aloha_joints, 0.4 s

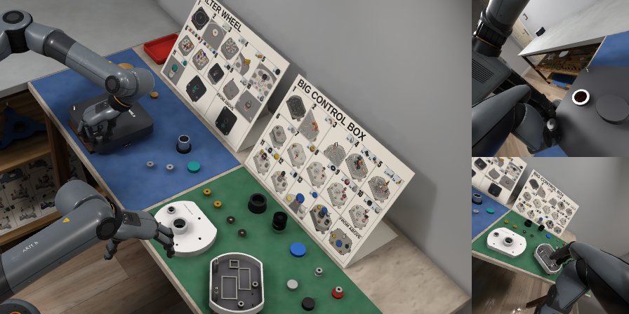R joints 74 120 -60 120 -78 60 -156, 465 -317 1073, 0 0 -100, 100 0 0, 96, tips 17 -13 122, 29 106 123, 6 107 125, -18 107 121. L joints 80 58 -71 98 122 -113 -128, 482 183 926, 0 0 -100, 98 -17 0, 26, tips 16 -25 123, 25 -68 124, 6 -68 124, -13 -42 59. Torso joints 577. Base. Camera 290 -1117 2180, 30 64 -71, 93 -35 8
[1.398, 1.010, -1.246, 1.718, 2.135, -1.975, -2.228, 0.27, 0.016, -0.025, 0.123, 0.025, -0.068, 0.124, 0.006, -0.068, 0.124, -0.013, -0.042, 0.059, 1.290, 2.103, -1.054, 2.098, -1.356, 1.046, -2.720, 1.00, 0.017, -0.013, 0.122, 0.029, 0.106, 0.123, 0.006, 0.107, 0.125, -0.018, 0.107, 0.121, 0.577, 0.000, 0.000, 0.000]

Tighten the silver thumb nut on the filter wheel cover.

[1.409, 1.023, -1.277, 1.707, 2.161, -1.927, -2.186, 0.29, 0.016, -0.025, 0.123, 0.026, -0.068, 0.124, 0.006, -0.069, 0.125, -0.013, -0.040, 0.067, 1.283, 2.105, -1.062, 2.106, -1.364, 1.030, -2.715, 1.00, 0.017, -0.013, 0.122, 0.029, 0.106, 0.124, 0.006, 0.107, 0.125, -0.018, 0.107, 0.121, 0.583, 0.000, 0.000, 0.000]
